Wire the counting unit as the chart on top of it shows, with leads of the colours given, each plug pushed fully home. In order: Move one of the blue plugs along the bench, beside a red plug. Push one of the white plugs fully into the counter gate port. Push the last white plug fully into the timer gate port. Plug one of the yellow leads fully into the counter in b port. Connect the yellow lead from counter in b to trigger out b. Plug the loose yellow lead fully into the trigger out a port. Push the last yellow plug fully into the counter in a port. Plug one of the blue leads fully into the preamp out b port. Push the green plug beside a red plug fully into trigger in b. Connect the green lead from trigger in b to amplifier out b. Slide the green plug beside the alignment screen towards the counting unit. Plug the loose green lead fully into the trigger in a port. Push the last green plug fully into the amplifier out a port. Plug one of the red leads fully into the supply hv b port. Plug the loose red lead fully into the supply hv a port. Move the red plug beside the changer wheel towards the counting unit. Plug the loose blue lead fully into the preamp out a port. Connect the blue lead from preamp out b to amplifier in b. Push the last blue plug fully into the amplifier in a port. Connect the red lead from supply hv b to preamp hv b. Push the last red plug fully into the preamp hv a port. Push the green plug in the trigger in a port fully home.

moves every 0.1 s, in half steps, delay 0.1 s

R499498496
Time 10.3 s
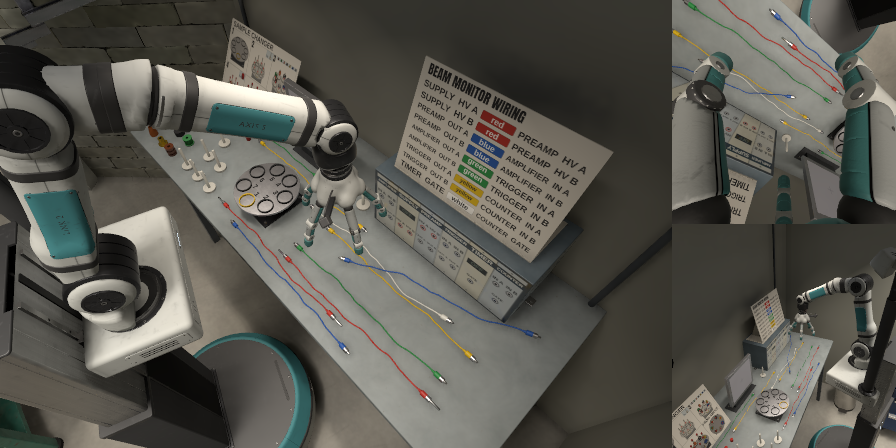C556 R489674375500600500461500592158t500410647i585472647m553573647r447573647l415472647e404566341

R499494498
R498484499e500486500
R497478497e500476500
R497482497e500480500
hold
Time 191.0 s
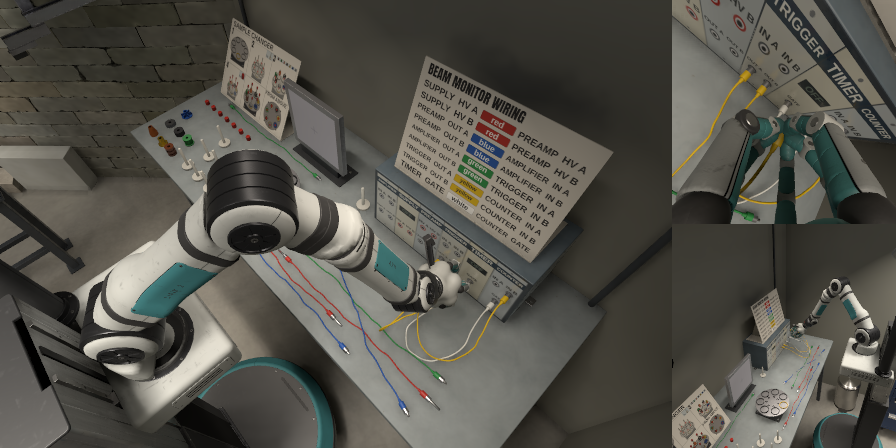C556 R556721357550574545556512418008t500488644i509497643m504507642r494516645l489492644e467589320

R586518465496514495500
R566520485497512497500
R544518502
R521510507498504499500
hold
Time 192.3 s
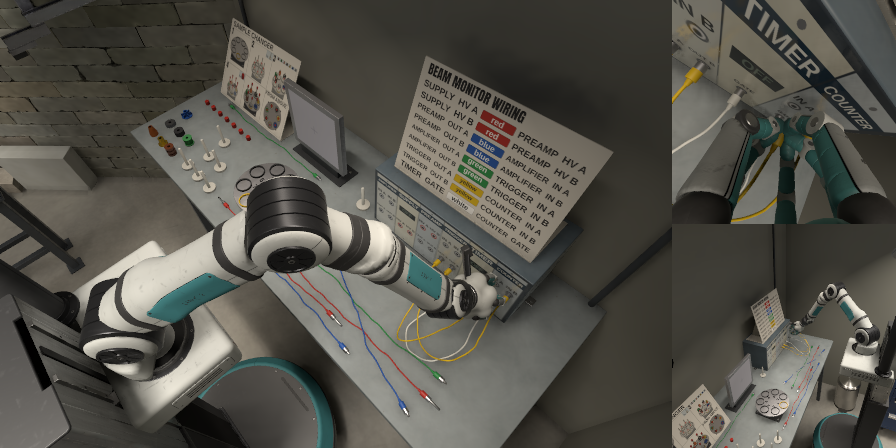C556 R574727351557573537548508412008t500488644i509497643m504507642r494516645l489492644e476600319

R498498501
hold
hold
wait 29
R505492509
R511488516
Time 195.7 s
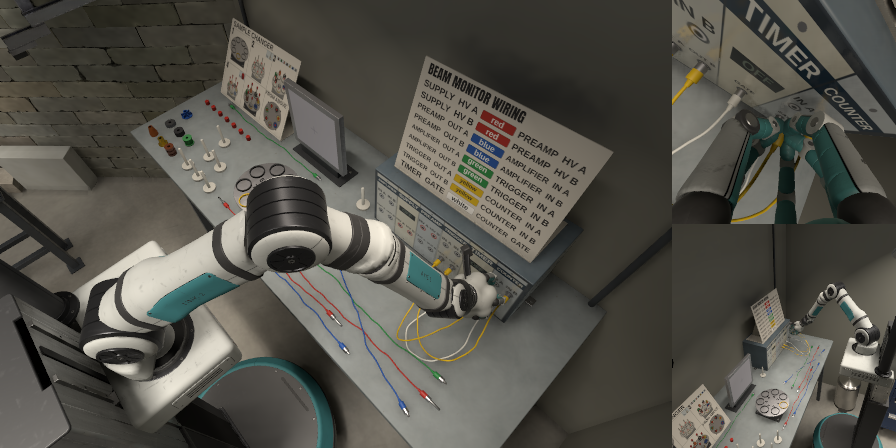C556 R574726352557573537548508412008t500488644i509497642m504507642r494516645l489492644e476600319

R510492514
R506496507
R503496503
R503496503
R505496505
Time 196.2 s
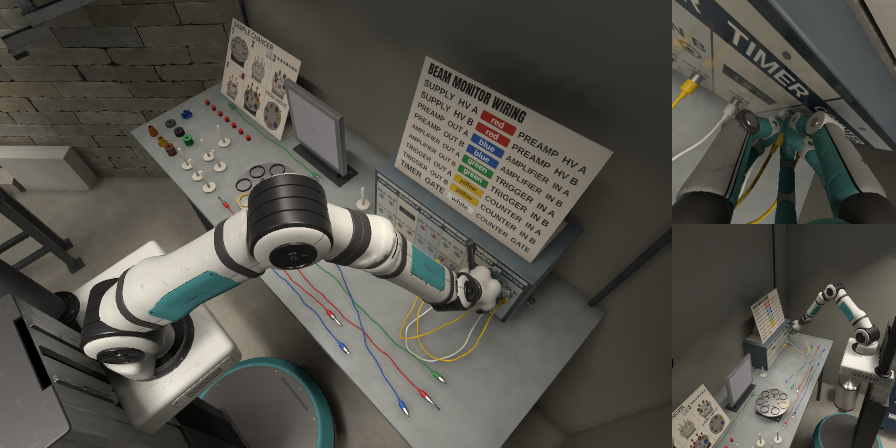C556 R577725354557573537548508412008t500488644i509496642m504507642r494515645l489492645e476601321

R505494505
R504494505
hold
hold
hold
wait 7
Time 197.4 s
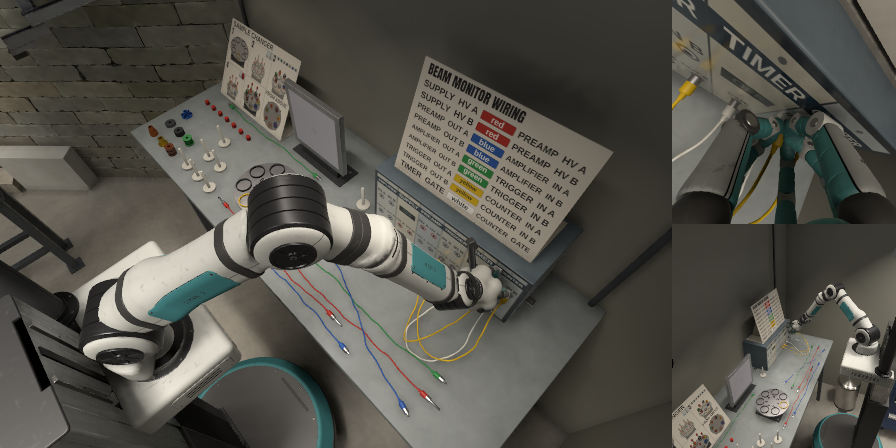C556 R577725355557574537547508412008t500488644i508497642m503507642r494516645l488492645e477601321

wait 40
R501498504501500498500r505488494
R498500501510498491500t500503498i498501498m500497499r503490495l508506495
R495502497518496482500t500496500i506499501m505504502r498497498l499503499
R495502495520496476500t500488502i514496504m511512505r493504501l489500502
R494500493521496473500t500486502i515496504m511514504r492506501l487499502
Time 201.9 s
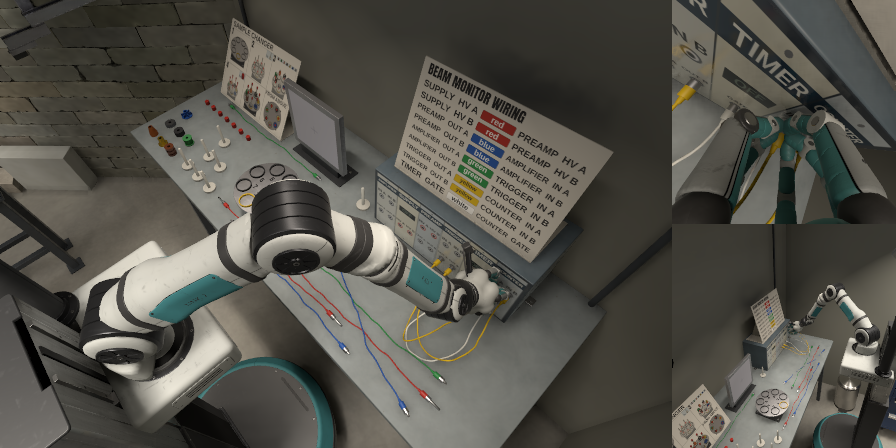C556 R577725355562565544550511414012t500486644i511496643m505509643r493516645l488492645e477602320

R494500493523494473500r491506502l486499502
R494502493525494472500i508498502m504506501r492505501l489499501
R494504493526496474500i505498501r497501501l495500501
R491510492524496474500i502499500l500501500
R491514490517496480500l502500500
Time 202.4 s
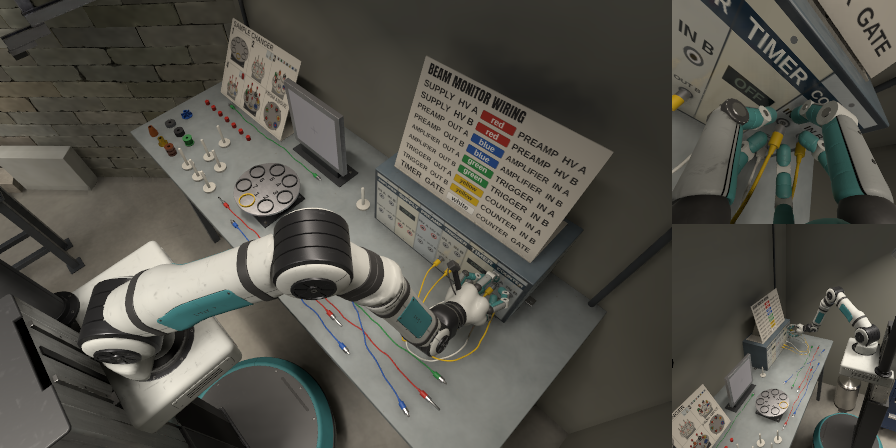C556 R576725354573537558557516419038t500473646i526492647m515521646r483522647l472492647e483611315

R491516490r501499500
R493510491
R495504497l501500500
hold
Rr501499500
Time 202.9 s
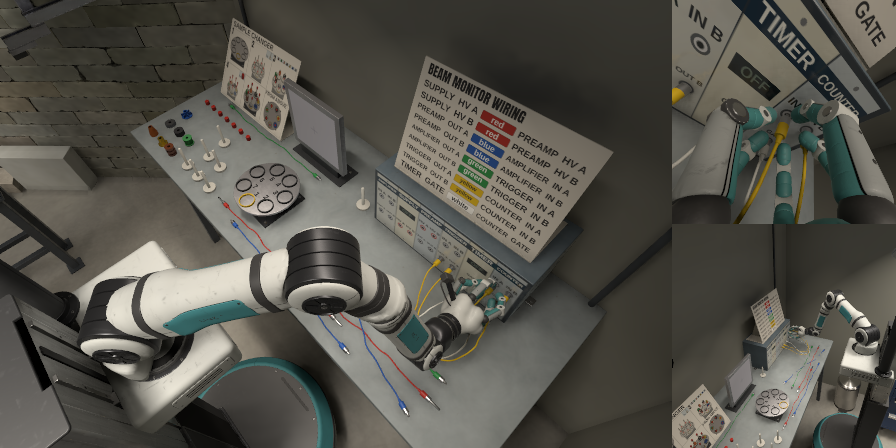C556 R575728352574529561559517421037t500473646i526492646m515521646r484521647l475492647e486618312

Rt500504500i497501500m498497500r503496500l504501500
Ri496502500m498496500r504496500l505502500
Rt500504500r504496500
Rt500504500i495502500m497496500r504495500l505502500
Rt500504500i495501500m497496500r503495500l505502500
Rt500504500i495501500r503495499l505501500
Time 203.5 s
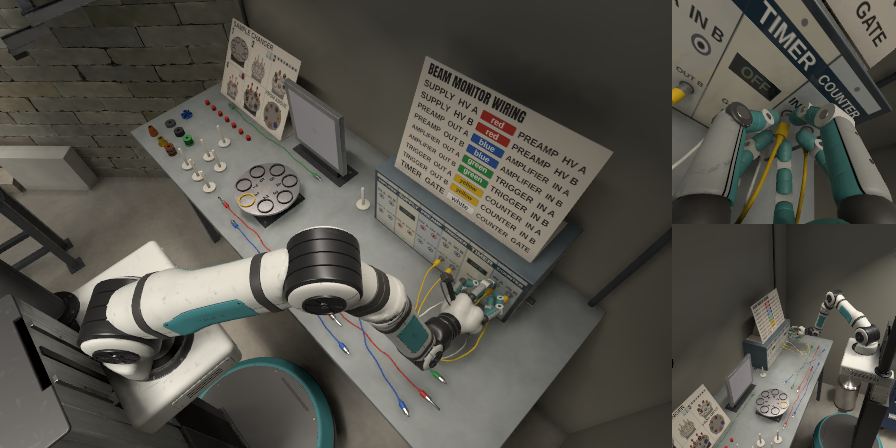C556 R575728352574529561559517421027t500478646i522493647m513518646r488517647l479494647e486618312

Rt500504500i495501500m497496500r504495499l506502500
Rt500504500i495502500m497496500r504495499l506502499
Rt500504500i495502500m497496500l506502499
Rt500505500i495502500m497496500r499500500l500500499
Rt500505500i497501500m497496500
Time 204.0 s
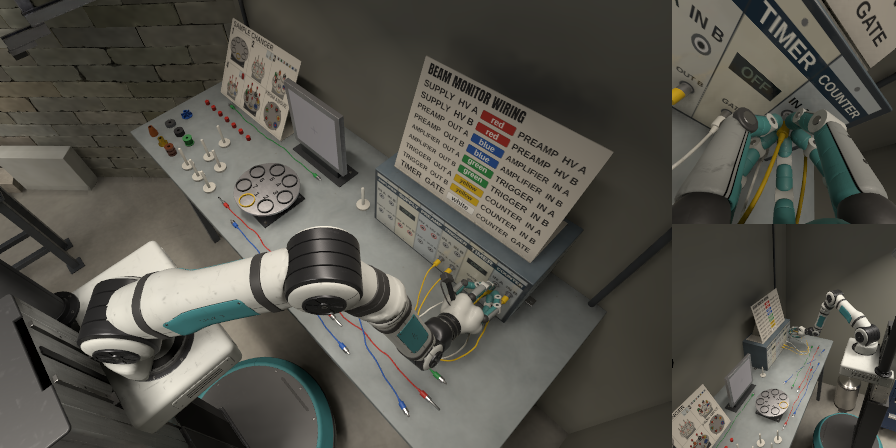C556 R575728352574529561559517421013t500484647i515495647m509512647r493511647l487495647e486618312

Rt500499500i500500499m497496500
Rt500502499i496501498m498497499r502497499l503501499
Rt500508495i487504493m493490492r508489493l513504494
Rt500516491i479507487m489484486r513482487l521507487
Rt500517489i477507484m487481483r514481484l523508484
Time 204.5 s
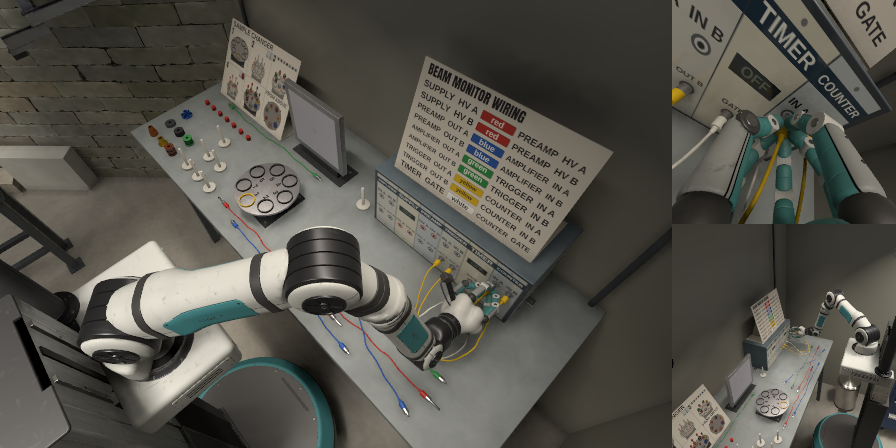C556 R575728352574529561559517421009t500486647i512496646m506509647r492510646l486495646e486618312

Rt500512493i484505490m491487490r510486490l516506490
R498498499498498501500
R500496500495494504500
R504496501l516505490
R507496504499498502500i483505489r510486489l517505489
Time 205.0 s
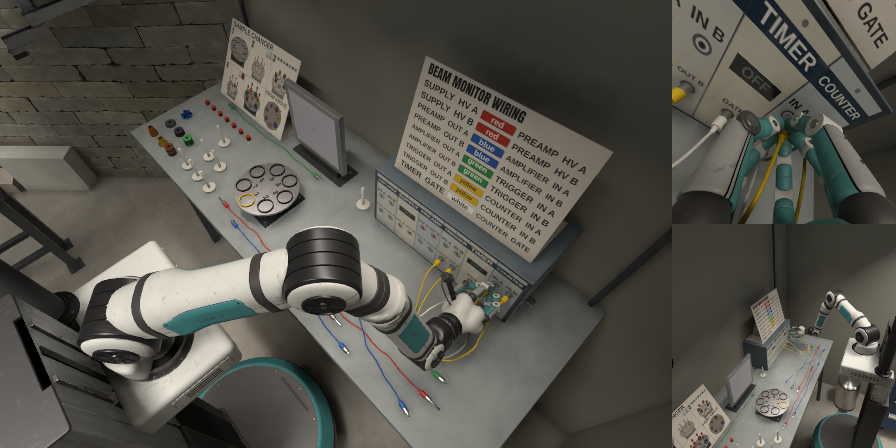C556 R575728352572531562561516422008t500487646i512497646m506509646r493510646l487496646e485617312

R509496508t500513492i481505488m489485488r512484487l519506488
R512496511t500515491i479506486m488483486r513482485l521507486
R513496511t500516490i478507485m488482485r514481484l523507484
R514498513i477507484m487481484
R512498511
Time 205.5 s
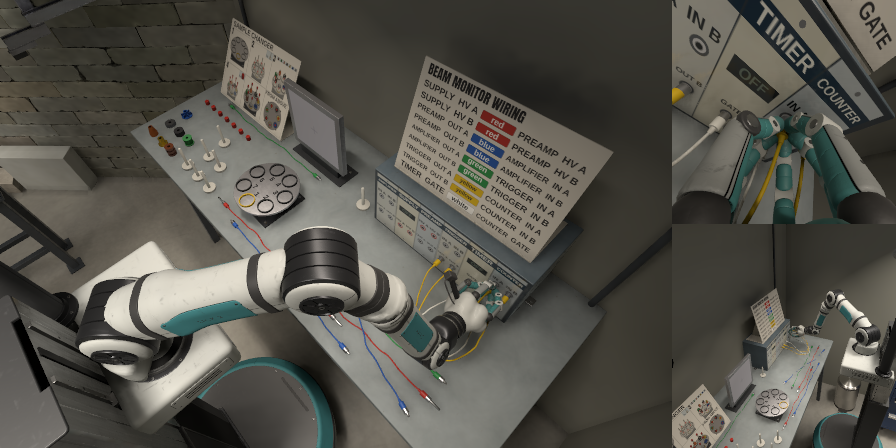C556 R577728353571532562561516422008t500487646i511497646m506509646r493510646l487496646e485617312

hold
hold
R506496507t500515491i479506485m488482485r513482485l521507485
R503496503t500507495i489503492m494491492r507490492l512504492
R500496500t500494499i505498498m504504498r498504498l497499498
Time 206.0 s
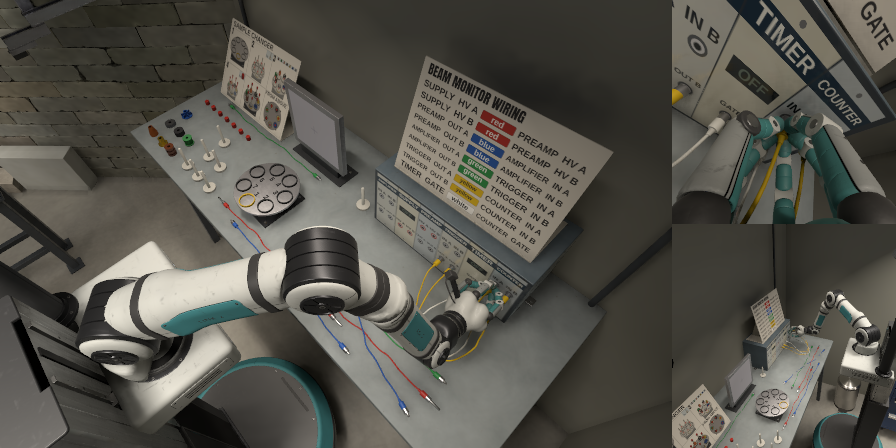C556 R577728353571532562561516422008t500487646i511497646m506509646r493510646l487496646e485617313

R498498499t500487501i513495501m509512501r492511501l488496501
R495496497t500486501i515495501m510513501r491512501l487496501
R492496494i513495503m509511503r492511502l488496502
R490494493t500496500i506498501m504505501r497505501l495499501
R489494491r499502500
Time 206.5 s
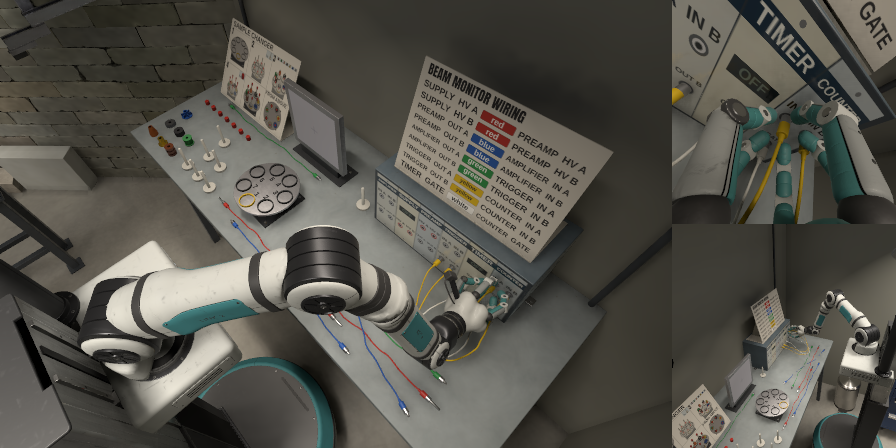C556 R576728353571532562561516422038t500473646i526492647m516522647r484522647l474491647e485616312

R485488485495500505500t500498500i502499500m501502500r499502500l498500500
R480478483489500512500l498499500
R479464485484500517500
R481452485479500523500
R479442483476500526500
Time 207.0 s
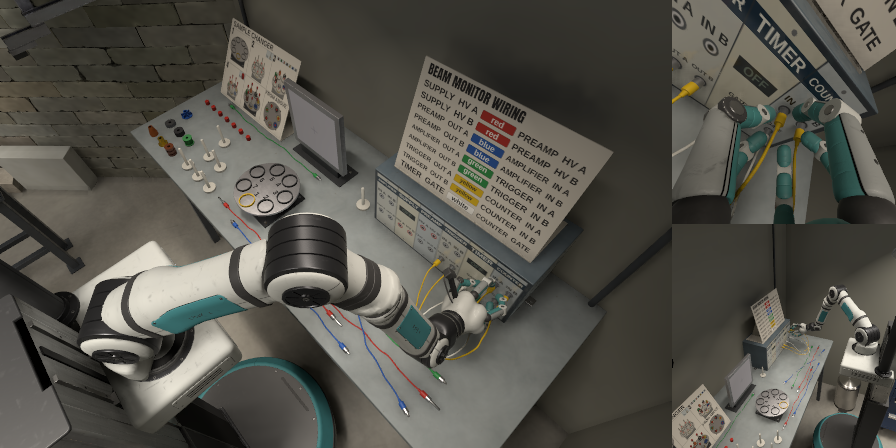C556 R572722349568544559559515421042t500471646i528491647m517524647r483524647l472491647e481608311

R472440483476498526500
R445454491482488516500
R418476503487478506500
R404496519493474504500
R402508536495474505500
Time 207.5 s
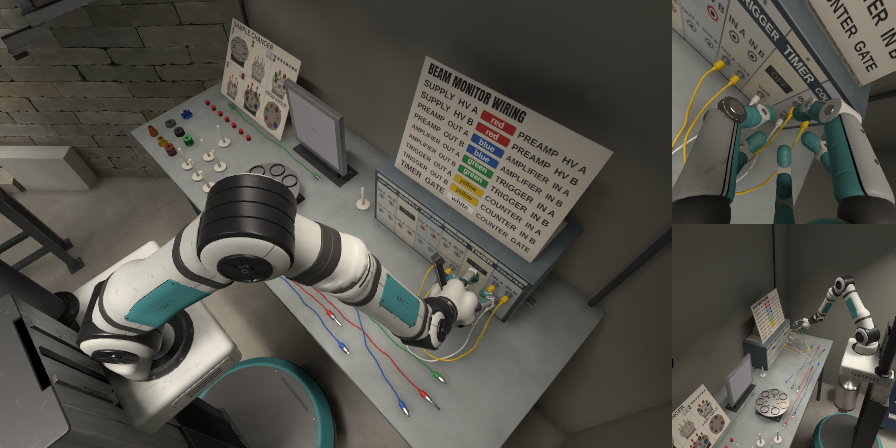C556 R557712347554563556565510425043t500471646i528491647m517524647r483524647l472491647e468589311

R406516548496474507500
R409520551496474509500
R412524550498474509500
R412526550498474507500
R414528549498474507500
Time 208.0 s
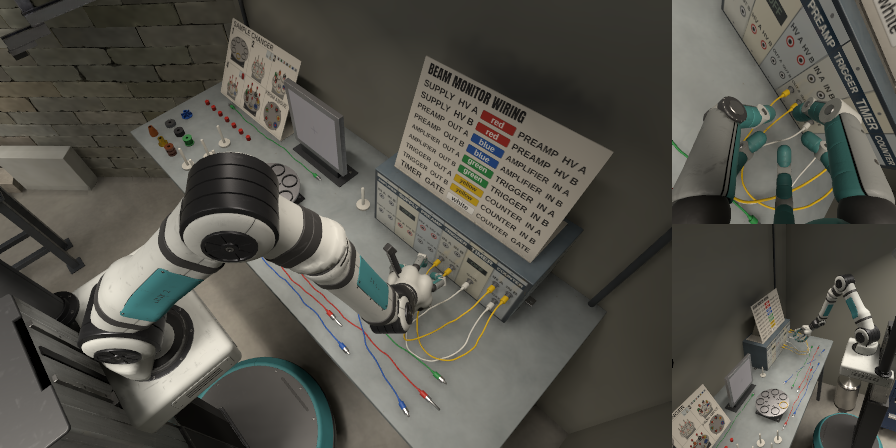C556 R532718360535568564580513442043t500471646i528491647m517524647r483524647l472491647e464584315

R417528551500474508500
R417528553500472508500
R418528555498472507500
R418532555498470507500
R416534557500470506500
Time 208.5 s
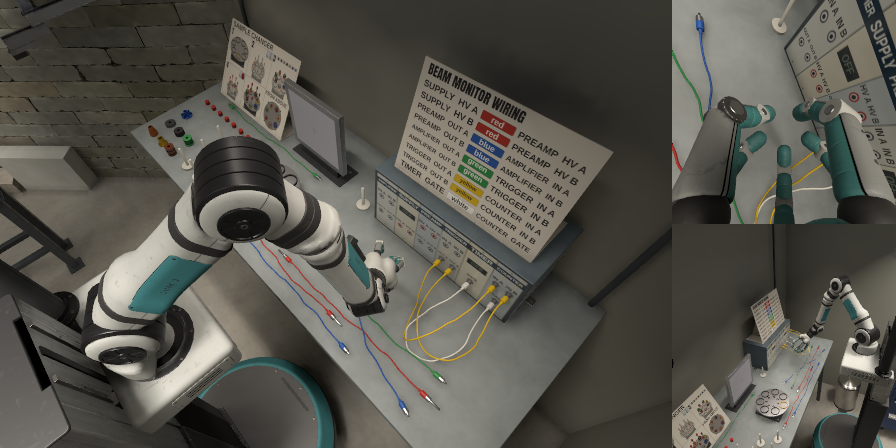C556 R509726376514571569591517464043t500471646i528491647m517524647r483524647l472491647e464586323

R418536557500468506500
R420538556500468506500
R423542557502466506500
R427544556501464504500
R432546555502464501500
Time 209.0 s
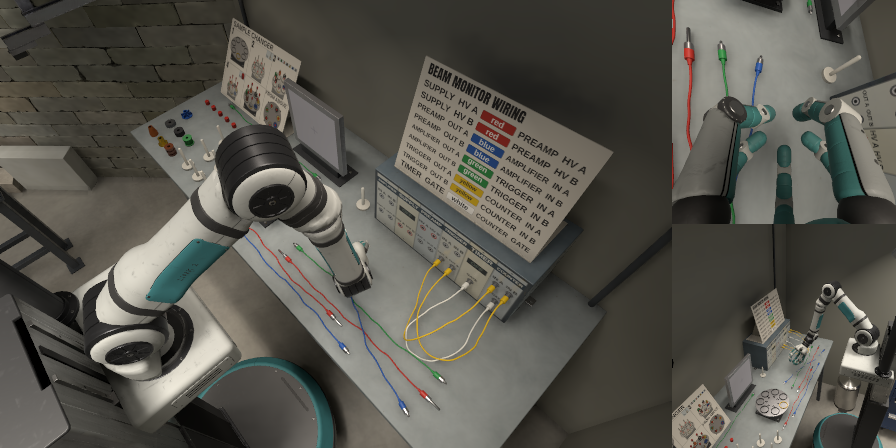C556 R487738392488571569597523493043t500471646i528491647m517524647r483524647l472491647e467594336

R438548551504464501500
R451548539504468501500
R468540528504474499500
R485522513502486499500
R496506501
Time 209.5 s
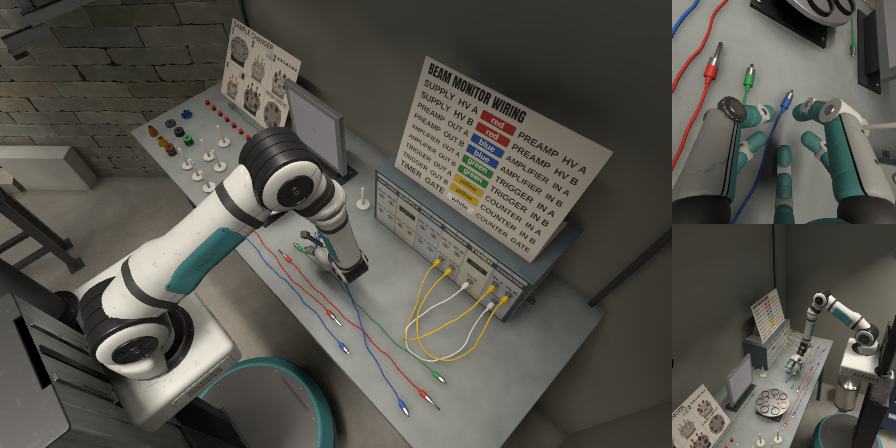C556 R473750404469570565595522522043t500471646i528491647m517524647r483524647l472491647e470607349

hold
hold
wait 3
R501498498
hold
hold
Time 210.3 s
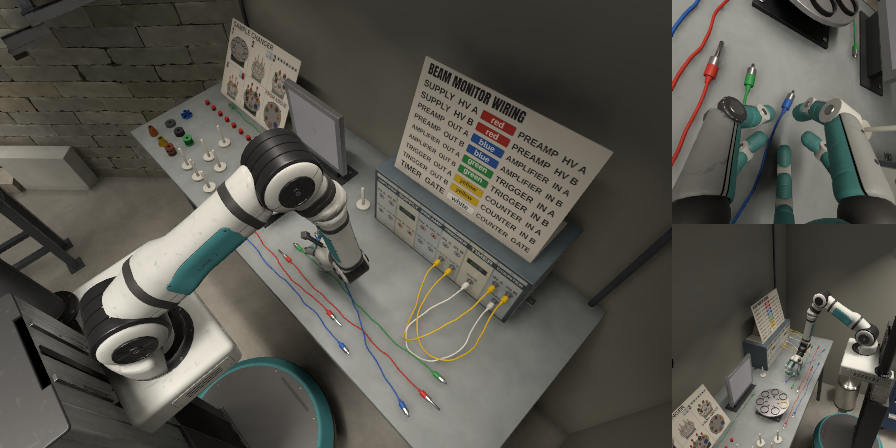C556 R474750404469570565595522522043t500471646i528491647m517524647r483524647l472491647e471608349

hold
R491500513502498499500
R483500528
R481502535
R483504534
R483502534500498500500
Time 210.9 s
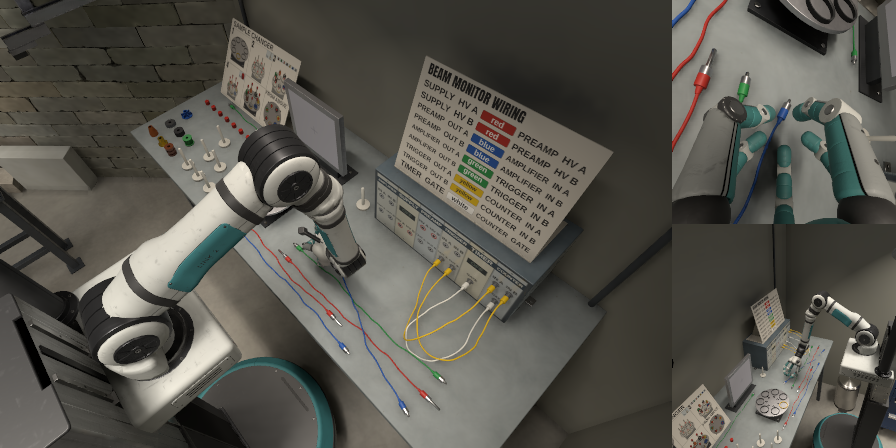C556 R471751409468569565595522523043t500471646i528491647m517524647r483524647l472491647e469609353

R485502534
R488508524
R490516515
R494518508
R497516503
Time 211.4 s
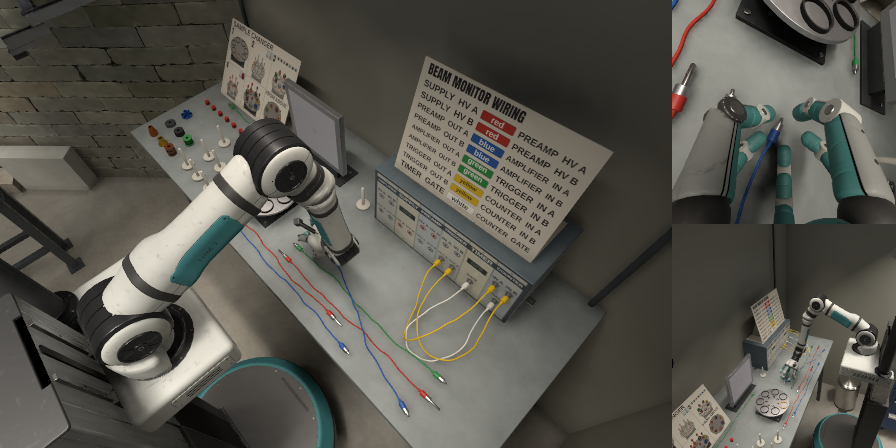C556 R467753417467569564594522524043t500471646i528491647m517524647r483524647l472491647e466612359

R499512498
R499508498t500501500i499501500m499499500r501499500l502501500
R501504498t500504500i495502500m497496500r503496500l505502500
R500504500t500508500i492503500m495493500r504493500l507503500
R500506500t500510500i489503500m494491500r505492500l509504500
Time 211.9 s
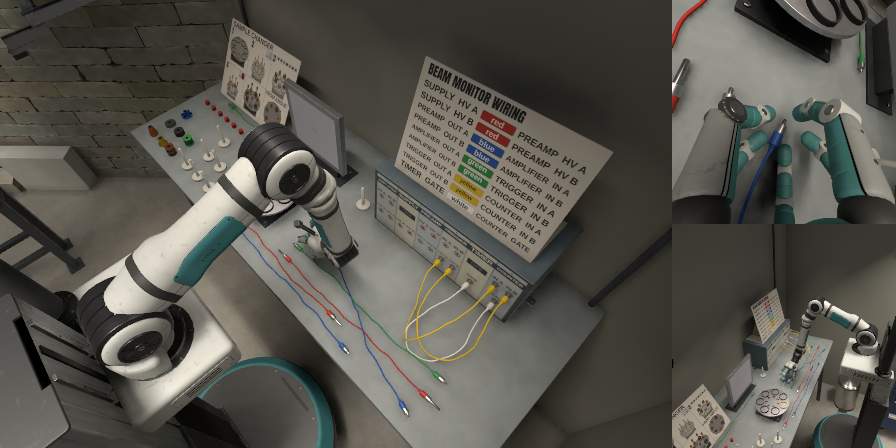C556 R467757417467569564595522524040t500472646i527491647m516523647r485522646l475491646e467615360

R499506498t500501500i497501499m499498499r500498500l502501500
Rt500504499i493502497m496494497r503494498l506503498
R499502498t500504498i494502497m496495497r502494497l506504497
Rr502494498
hold
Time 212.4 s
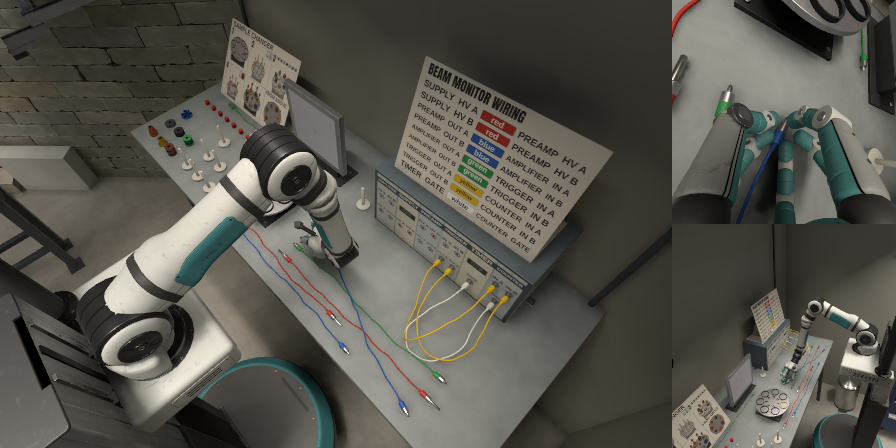C556 R467758418467569564595522524022t500481646i517494645m511515645r491517645l483492646e467616361

R499496498i498501499m498498499r501494498l504504498
R501488498t500504498i494502497m496494497r503490495l509506495
R501478498m497495497l508506495
R501468498t500504497i494502496m496495496r503489494l509507494
R499460498t500504498i495502496m497496496r503489494l509508494
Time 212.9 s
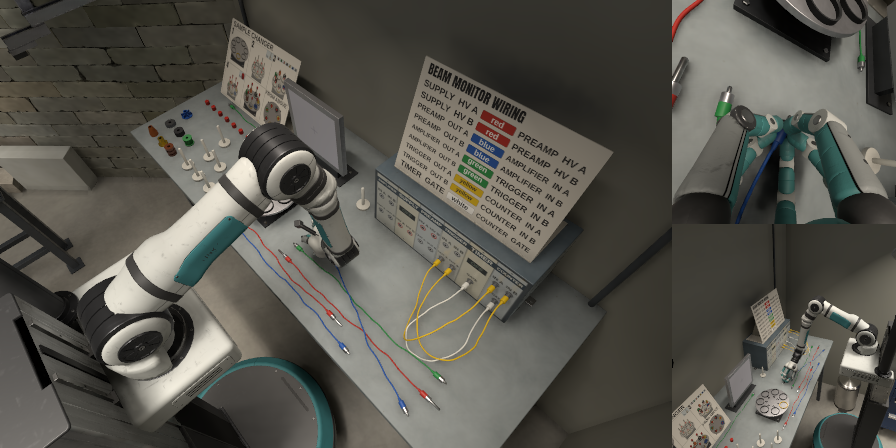C556 R467756418467569564595522524012t500486643i511496642m506509642r494515644l487491644e467614360

R499454496t500504498i495502497m497495497r503488494
R501448498l509508495
R509444493501512498500t500503499
R518442489500528494500
R527448480500536494500
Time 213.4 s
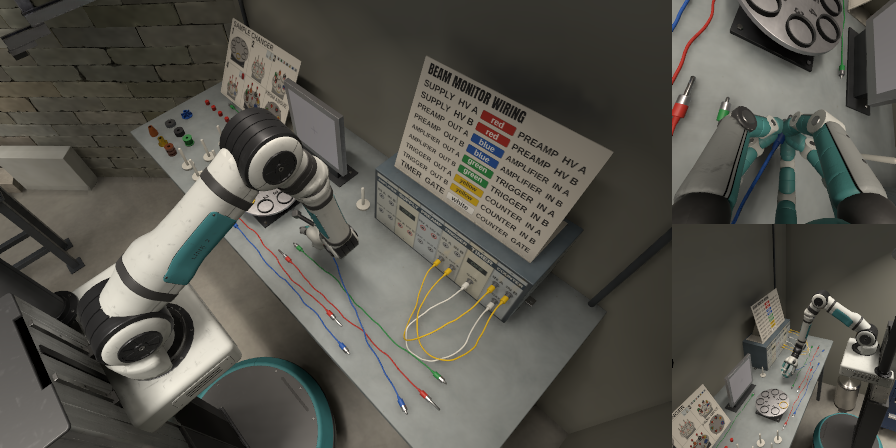C556 R468744417471569566596521520009t500487643i509496641m505508641r495515644l488492644e462603356

R538456473500536494500
R550466465498536494500
R557472461499536496500
R559478458499536496500
R562486455496536495500
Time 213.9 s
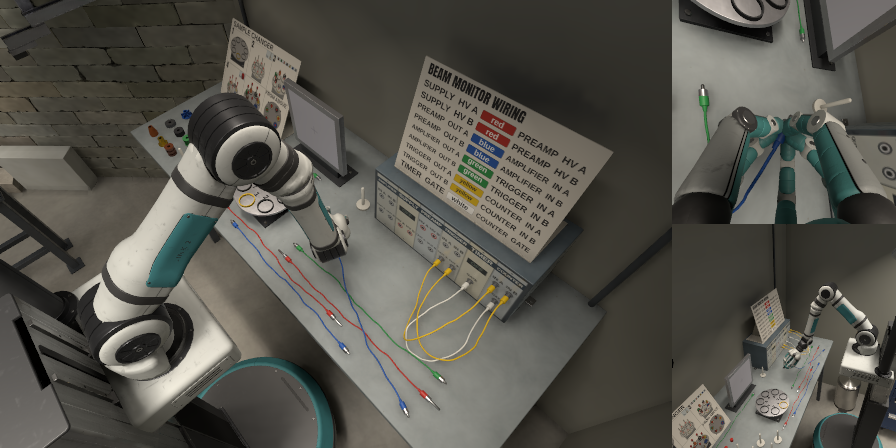C556 R481733410498571571598516487009t500487643i509496641m505508641r495515644l488492644e458591348

R568492455496536495500
R575494456496538495500
R577496455496538495500
R579502455497536497500
R582508458497536497500
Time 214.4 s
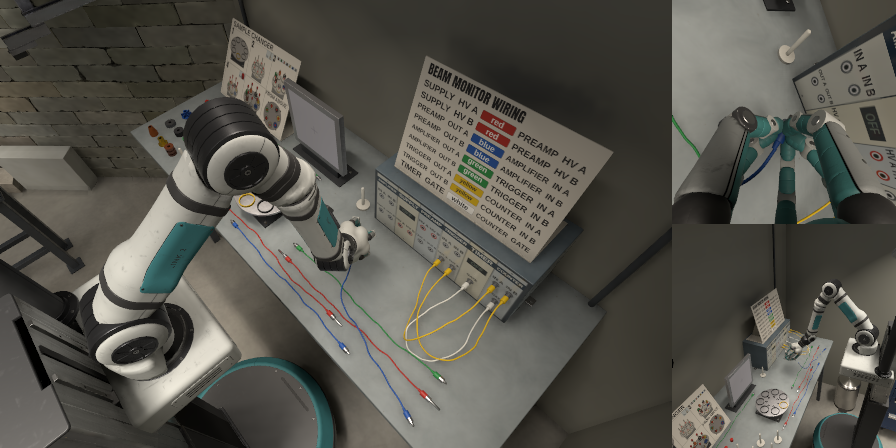C556 R501731398524573564588512454009t500487643i509496641m505508641r495515644l488492644e459588342

R585512461496538495500
R586516465496538495500
R587522471497536497500
R588528481498536499500
R585534490499536498500
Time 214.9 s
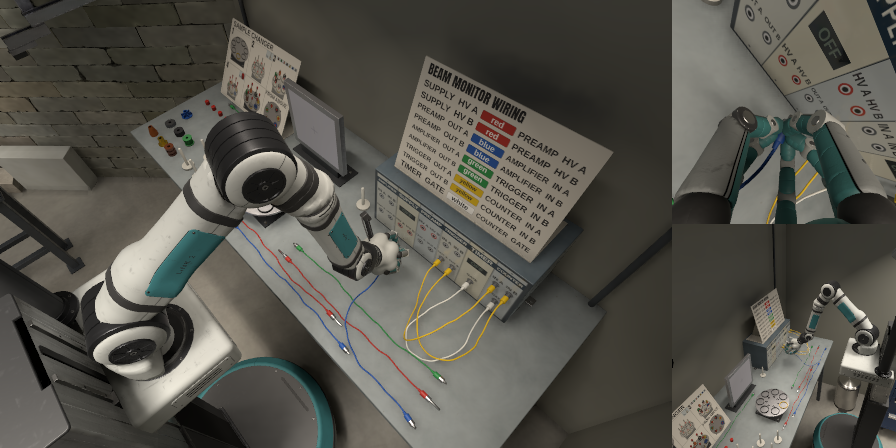C556 R525735387546573550567508427009t500487643i509496641m505508641r495515644l488492644e465593340

R568532504499530498500
R545528512500522500500
R522516510500512500500
hold
hold
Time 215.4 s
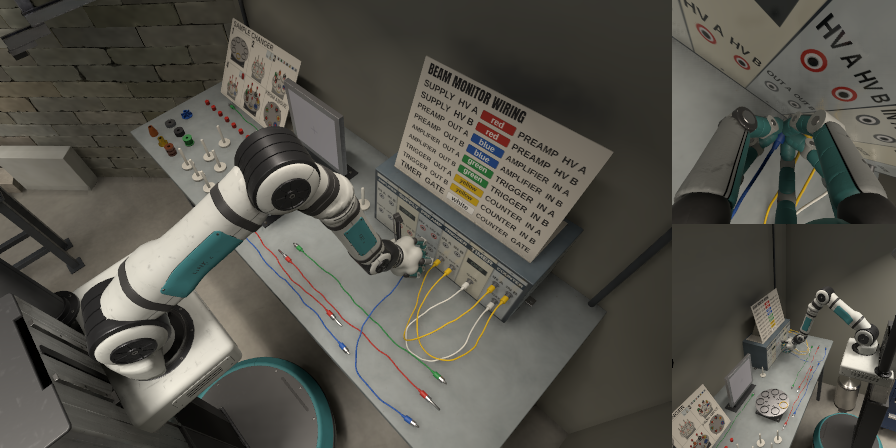C556 R541743387556573538548508413009t500487643i509496641m505508641r495515644l488492644e470603345

hold
hold
hold
hold
hold
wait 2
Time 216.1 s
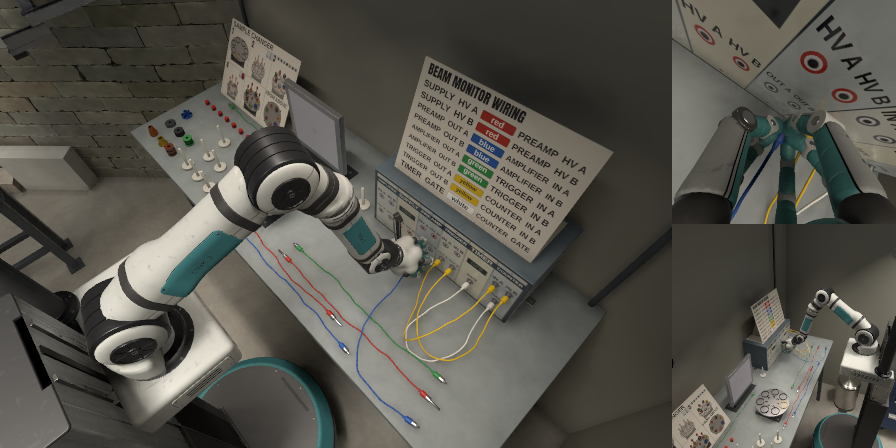C556 R541743388557573538548508413009t500487643i509496641m505508641r495515644l488492644e470603345

hold
hold
R504500507501498498500
R510502512503494495500
R509500510
R508496506
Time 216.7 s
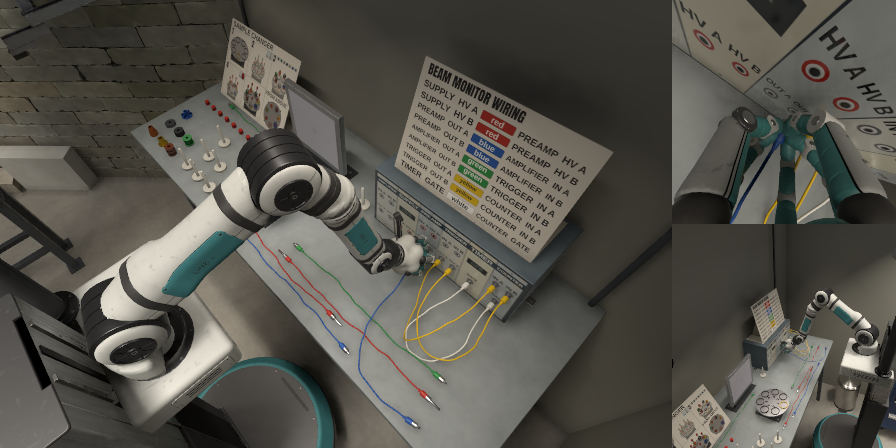C556 R542744389557572540551508414009t500487643i509496641m505508641r495515644l488492644e471605345

R505496505
R507496502
R507494504
R507494504
hold
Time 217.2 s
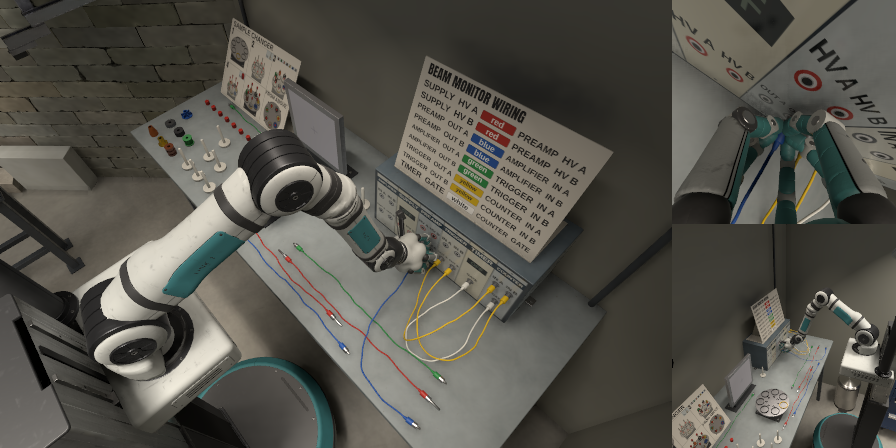C556 R544743391557572540551508414009t500487643i509496641m505507641r495515644l488492644e471605346

hold
hold
hold
hold
hold
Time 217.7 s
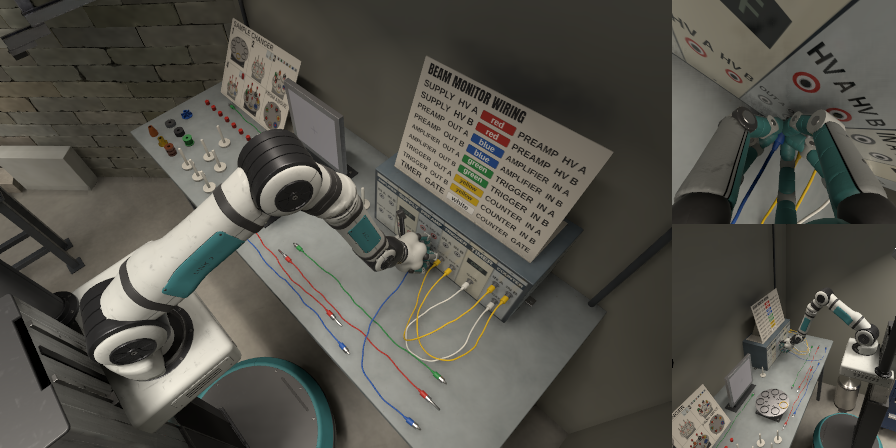C556 R544743391557572540551508414009t500487643i509496641m505507641r495515644l488492644e471605346

hold
hold
hold
R499498498511498488500r504489494l509507494
R496500493521498477500t500500499i499501499m500499499r502492496l505505496
R495504491524498474500t500494502i507499503m505507503r496500500l496502500
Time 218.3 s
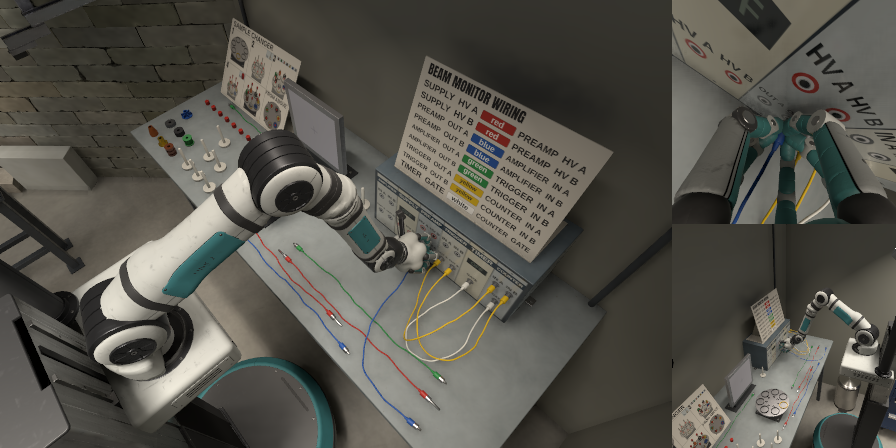C556 R544743391560567544552509415009t500487643i509496641m505507641r495515644l488492644e473607345

R494502493524498474500t500488503i515496505m509513505r492506502l488500502
R495500495524498474500t500488504i515496505m509513505r491507503l487499503
R494502493522496475500t500492502i511497503m507509503r491506502l488500502
R494508493522496475500r493503501
R496510493523498477500r497500500l498501500
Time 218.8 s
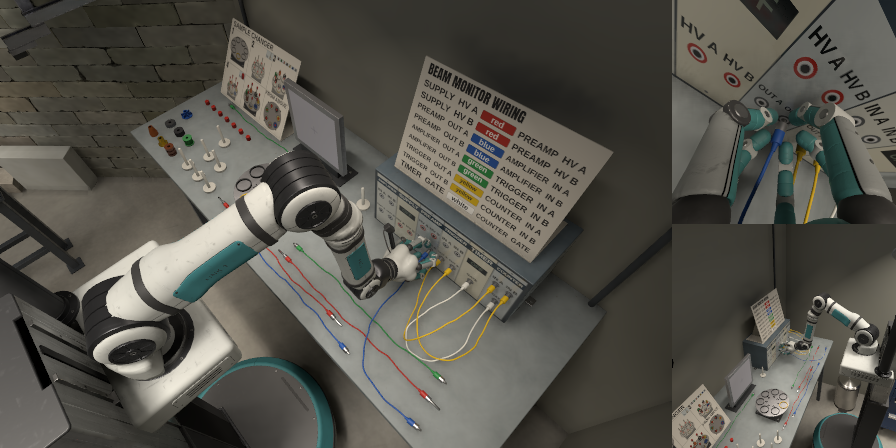C556 R543743390571543556556514418034t500475647i523492646m514520646r487521646l476491647e478617345

R498512492515498485500
R498512492r501499500
R498508494l501500500
hold
hold
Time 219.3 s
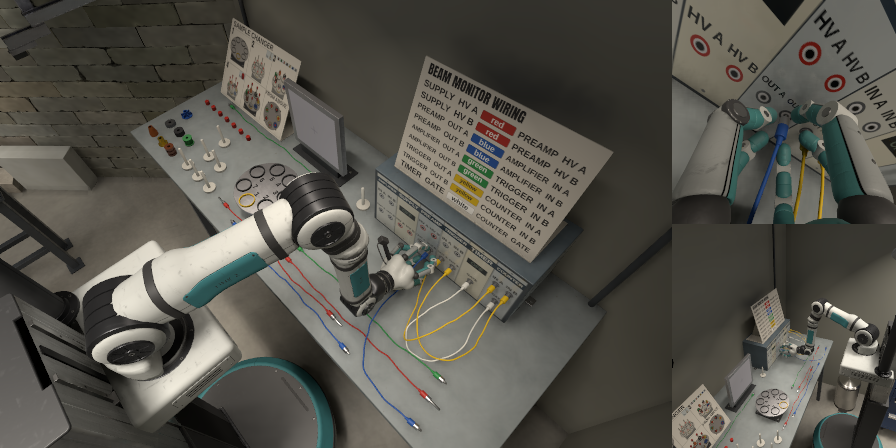C556 R543746389574529561559516421037t500474647i525492647m516521646r484521647l474492647e481627344

Rt500502500i498501500m499499500r501499500l502500500
Rt500505500i495502500m497496500r503496500l505501500
hold
Rt500505500i495502500m497496500r503496500l505502500
Rt500505500i495502500m497496500r503496500l505502500
Rt500505500i495501500m497496500r503496500l505502500
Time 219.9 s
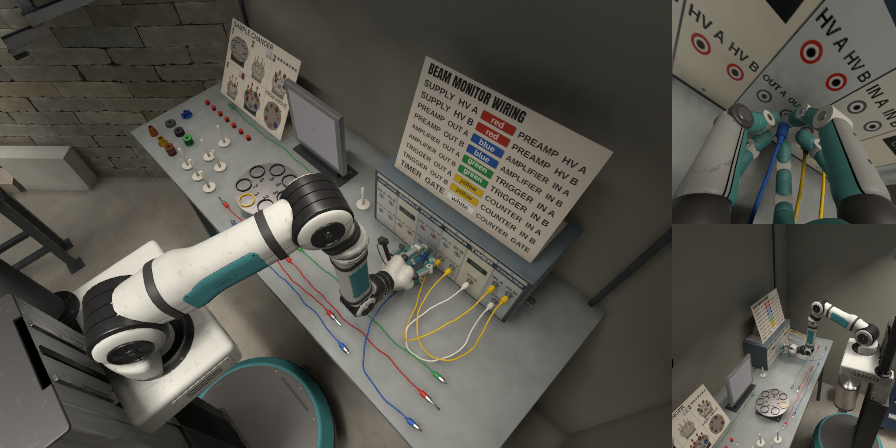C556 R543746389574529561559516421025t500480647i519494647m512517647r487517647l480493647e481627344

Rt500505500i494501500m497496500r503496500l505502500
Rt500505500i494501500m497496500r503496500l505502500
Rt500505500i494502500m497496500r503496500l505502500
Rt500505500i494502500m497496500r504496500l501500500
Rt500500499i494502499m497496500r501499499l500500499
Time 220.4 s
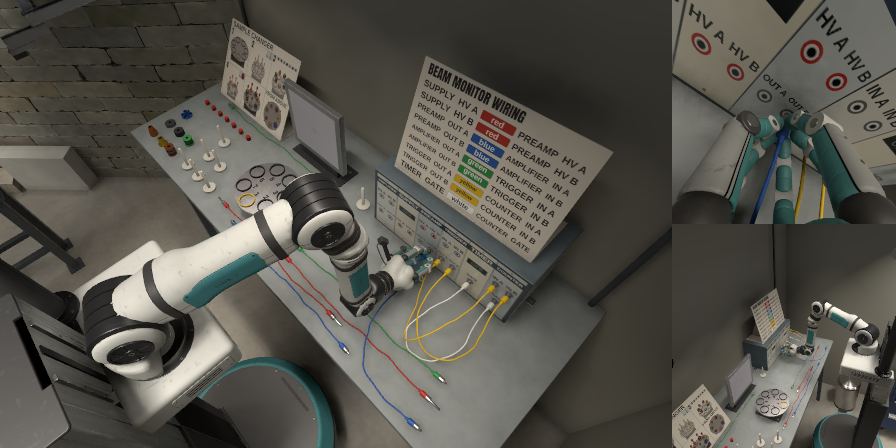C556 R543746389574529561559516421013t500486647i513496647m509512647r491513647l485495648e481627344

Rt500499500i499501499m497495500
Rt500502499i496501498m499498499r502497498l503501499
Rt500509496i488504493m494492494r508489494l512504494
Rt500516492i479507487m489485487r513482488l521507488
Rt500519488i474509481m486480482r516478482l525508482
Rt500513493i481507488m490486489r512484488l518506489
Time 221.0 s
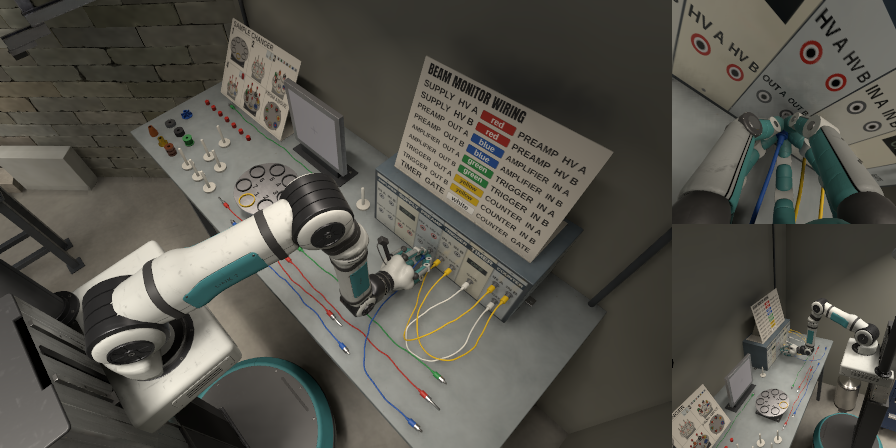C556 R543746389574529561559516421009t500488647i510496647m506509646r492511647l486495647e481627344

R499498498t500513492i481507487m490486488r512483487l519506488
R502496499497500505500t500515492i479508486m489484487r513481486l521507487
R504494501492498509500t500514492i480507487m489485488r512482487l519507488
R507496502493498506500t500515491i479508485m489484487r513481485l521507486
R510498505t500516489i477508483m488482485r515479483l523508484
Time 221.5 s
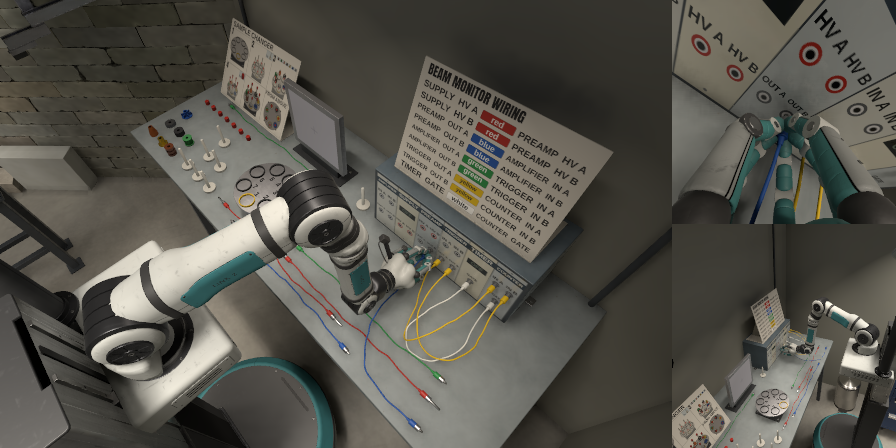C556 R543745389572533560559515421008t500489647i510496647m506509646r492512647l486496647e481625343

R511498509t500517489i476509482m487481484r515478482l524508483
R513498511
R516498512i477508483m487481485
R516500512
R513500509500500500500m488482486
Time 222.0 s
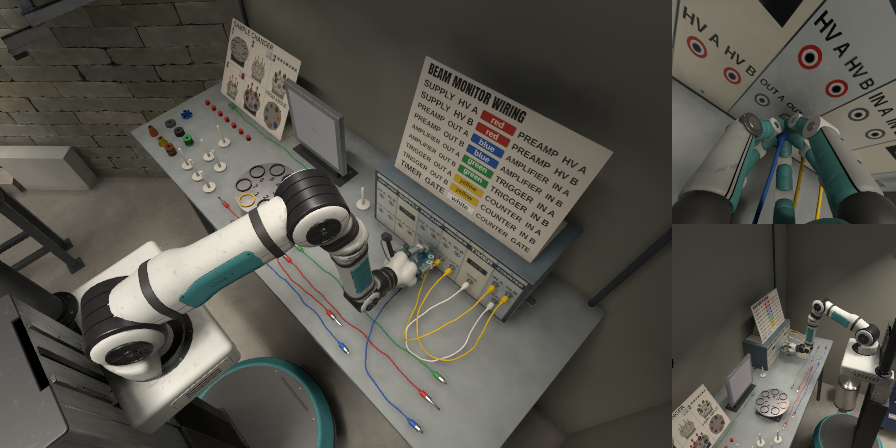C556 R544745390572534560559515421008t500489646i509497646m506509646r492512647l486496646e481624344

Ri476508483m487481484r515478483l524507484
hold
hold
R510498505t500509495i486505492m492489492r509487492l514504492
R507498504t500501499i499500499m499499499r501499499l502501499
R504500501t500499500i501500500m500501500r500501500l499500500
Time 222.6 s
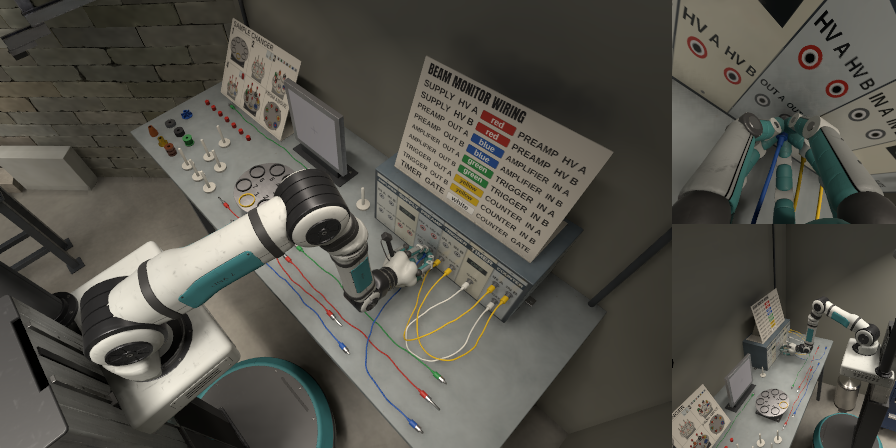C556 R544745390572534560559516421008t500489646i510497647m506509646r492512647l486496647e481624344

R502498499m500501500
R499498498t500500499m500501500r500500499
R499498496t500499499i501500499m501501499r500500499l500500499
R494498493t500496499i504499499m503503499r498503499l496499499
R489496491498500501500t500498500m502502500r499501500l499500499
